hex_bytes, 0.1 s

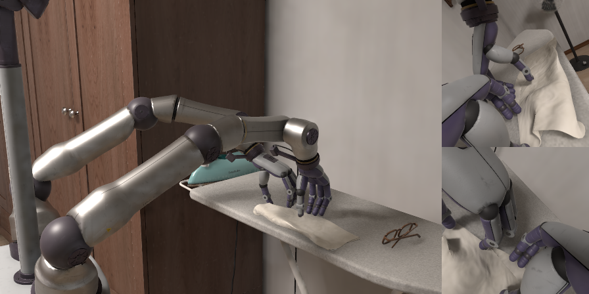R 237 586 1469, -14 97 -18, 61 23 76, 45, tips 17 21 137, 25 83 138, 6 82 138, -15 83 134. L 168 587 1544, 15 98 -8, -85 17 49, 48, tips 15 -20 137, 26 -85 138, 5 -85 138, -15 -85 134. Camera 1488, 0 26 97, 100 1 0

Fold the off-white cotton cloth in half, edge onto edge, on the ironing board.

80080080080080080088D8008008008008008008008008008008008008008008008008008007FF800800800800800800800800800800800800
